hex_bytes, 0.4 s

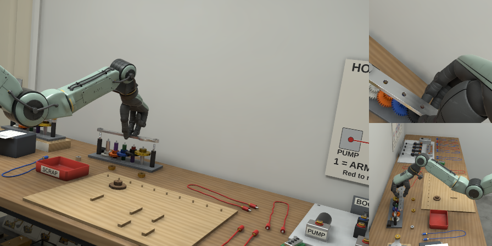R -166 315 1495, -1 100 -1, 39 1 92, 18, tips 19 37 148, 30 74 150, 9 75 150, -13 51 68. Base. Camera 439, 2 17 99, 99 -12 0

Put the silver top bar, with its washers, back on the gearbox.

8C594B8347F87F381AF81800800800800800800800800800800800800800800800
